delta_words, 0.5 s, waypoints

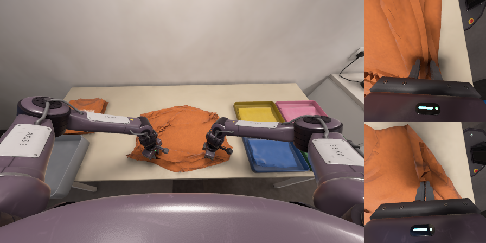R 150 761 284, 0 100 0, -34 0 -94, 2. L -165 746 280, 0 100 0, -49 0 -87, 26. Base. Head 0 55. Camera 793, -1 82 57, 100 1 0

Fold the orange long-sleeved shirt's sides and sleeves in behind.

R right 0 open 3 L down 18 away 1 cw 1 B500500500
